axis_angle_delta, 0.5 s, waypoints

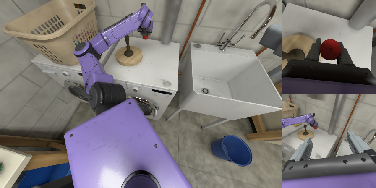R 382 59 493, 40 90 -16, 87 -31 38, 94. L 494 646 192, 45 53 -71, 76 -65 0, 43. Camera 86 57 553, 27 43 -86, 85 -53 0

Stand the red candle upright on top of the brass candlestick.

right position: 0.0 0.0 0.0; rotation: 0.09 -0.24 -0.97 0.1
left position: -6.1 3.4 2.7; rotation: 0.05 0.04 1.00 4.7; gripper: 3.3
